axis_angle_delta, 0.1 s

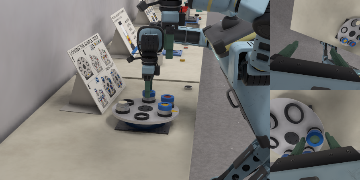R 433 -40 99, 0 1 -100, -13 -99 -1, 68. L 386 418 384, 0 0 -100, 0 -100 0, 110. Base. Camera 469 1754 688, 1 -95 -31, -100 -2 2

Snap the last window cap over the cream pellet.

right position: 0.1 -0.1 2.0
left position: 0.0 0.0 0.0
base: 0.0 0.0 0.0
